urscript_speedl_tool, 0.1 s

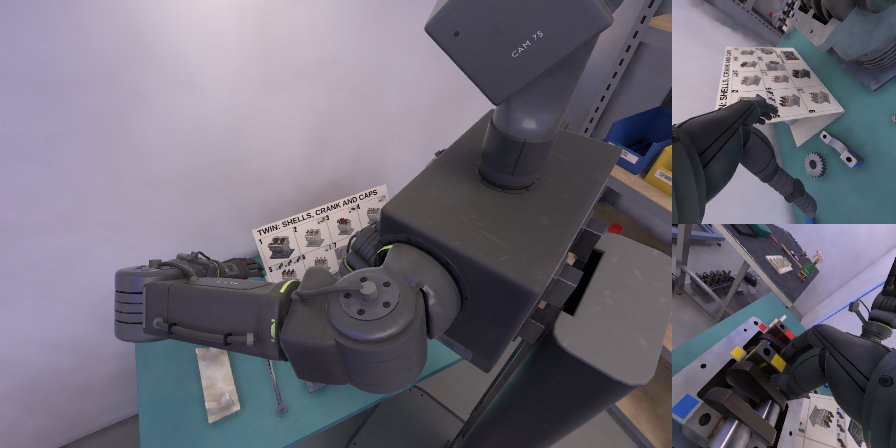R -38 761 447, -5 100 1, -89 -4 -46, 14, tips 13 26 104, 17 53 105, 3 53 105, -10 52 101, -23 51 91. L -287 786 546, -19 96 22, -82 -4 -57, 81, tips 13 25 94, 18 -103 95, 3 -104 96, -11 -104 93, -24 -100 76. Base. Camera 976, -3 72 70, 100 4 0

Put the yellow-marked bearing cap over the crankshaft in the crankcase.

speedl(in_tool([0.002, -0.002, 0.007, 0.00, 0.00, 0.00]), a=5) # right
rq_move(253) # right
set_thumb([0.000, 0.000, 0.000]) # right
set_index([0.000, 0.000, 0.000]) # right
set_middle([0.000, 0.000, 0.000]) # right
set_ring([0.000, 0.000, 0.000]) # right
set_little([0.000, 0.000, 0.000]) # right
speedl(in_tool([0.000, 0.000, 0.000, 0.00, 0.00, 0.00]), a=5) # left
rq_move(0) # left
set_thumb([0.000, 0.000, 0.000]) # left
set_index([0.000, 0.000, 0.000]) # left
set_middle([0.000, 0.000, 0.000]) # left
set_ring([0.000, 0.000, 0.000]) # left
set_little([0.000, 0.000, 0.000]) # left
set_base([0.000, 0.000, 0.00])
